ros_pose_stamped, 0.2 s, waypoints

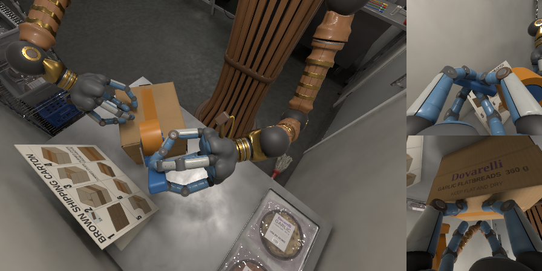R 724 -186 1122, -35 57 -75, -88 8 47, 51, tips 0 -35 178, 37 1 179, 0 36 179, -36 0 179. L 848 92 1304, 76 -65 0, -58 -69 44, 18, tips 0 18 173, 18 11 174, 0 -19 175, -19 -12 174. Base. Camera 904 208 1700, -41 -18 -89, -56 82 9
right_pose: {position: {x: 0.7242, y: -0.1855, z: 1.1223}, orientation: {x: -0.578, y: 0.735, z: 0.352, w: 0.042}}
right_gripper: {position: 0.0507}
right_thumb: {thumb_x: 0.0000, thumb_y: -0.0347, thumb_z: 0.1783}
right_index: {index_x: 0.0367, index_y: 0.0010, index_z: 0.1793}
right_middle: {middle_x: -0.0001, middle_y: 0.0356, middle_z: 0.1791}
right_ring: {ring_x: -0.0355, ring_y: 0.0001, ring_z: 0.1791}
left_pose: {position: {x: 0.8478, y: 0.0921, z: 1.3039}, orientation: {x: 0.702, y: -0.089, z: 0.592, w: 0.386}}
left_gripper: {position: 0.0177}
left_thumb: {thumb_x: 0.0000, thumb_y: 0.0179, thumb_z: 0.1734}
left_index: {index_x: 0.0176, index_y: 0.0112, index_z: 0.1741}
left_middle: {middle_x: 0.0001, middle_y: -0.0194, middle_z: 0.1748}
left_ring: {ring_x: -0.0186, ring_y: -0.0122, ring_z: 0.1739}
base: {forward: 0.0000, left: 0.0000, turn_left: 0.000}

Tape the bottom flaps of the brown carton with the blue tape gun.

right_pose: {position: {x: 0.7237, y: -0.1858, z: 1.1114}, orientation: {x: -0.577, y: 0.734, z: 0.356, w: 0.042}}
right_gripper: {position: 0.0627}
right_thumb: {thumb_x: 0.0000, thumb_y: -0.0468, thumb_z: 0.1822}
right_index: {index_x: 0.0511, index_y: -0.0091, index_z: 0.1832}
right_middle: {middle_x: 0.0000, middle_y: 0.0355, middle_z: 0.1791}
right_ring: {ring_x: -0.0354, ring_y: 0.0001, ring_z: 0.1792}
left_pose: {position: {x: 0.7992, y: 0.0381, z: 1.3256}, orientation: {x: 0.688, y: -0.158, z: 0.626, w: 0.333}}
left_gripper: {position: 0.0031}
left_thumb: {thumb_x: 0.0010, thumb_y: -0.0008, thumb_z: 0.1612}
left_index: {index_x: -0.0140, index_y: -0.0184, index_z: 0.1495}
left_middle: {middle_x: -0.0032, middle_y: 0.0132, middle_z: 0.1509}
left_ring: {ring_x: 0.0111, ring_y: 0.0193, ring_z: 0.1516}
base: {forward: -0.0001, left: 0.0000, turn_left: 0.000}
